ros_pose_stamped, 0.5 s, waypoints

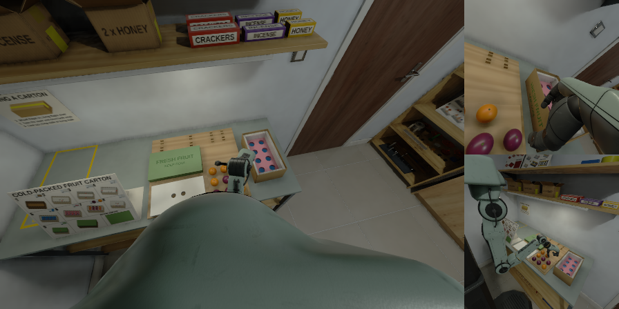R 485 -153 150, 4 -4 -100, 83 -56 6, 40, tips 19 15 149, 20 96 150, 8 52 89, -13 49 80. Base. Head -12 57. Camera 98 -14 890, 53 -11 -84, -20 -98 0
pose: {position: {x: 0.4848, y: -0.1528, z: 0.1503}, orientation: {x: 0.883, y: 0.468, z: 0.010, w: 0.027}}
gripper: {position: 0.0397}
thumb: {thumb_x: 0.0195, thumb_y: 0.0154, thumb_z: 0.1486}
index: {index_x: 0.0195, index_y: 0.0961, index_z: 0.1499}
middle: {middle_x: 0.0078, middle_y: 0.0522, middle_z: 0.0894}
ring: {ring_x: -0.0134, ring_y: 0.0487, ring_z: 0.0796}
base: {forward: 0.0000, left: 0.0000, turn_left: 0.000}
head: {pan: -0.203, tilt: 1.000}

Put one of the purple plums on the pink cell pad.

pose: {position: {x: 0.4691, y: -0.1273, z: 0.0866}, orientation: {x: 0.877, y: 0.480, z: 0.013, w: 0.024}}
thumb: {thumb_x: 0.0194, thumb_y: 0.0155, thumb_z: 0.1486}
index: {index_x: 0.0195, index_y: 0.0959, index_z: 0.1498}
middle: {middle_x: 0.0078, middle_y: 0.0524, middle_z: 0.0890}
ring: {ring_x: -0.0134, ring_y: 0.0487, ring_z: 0.0797}
base: {forward: -0.0001, left: 0.0000, turn_left: 0.000}
head: {pan: -0.205, tilt: 0.999}
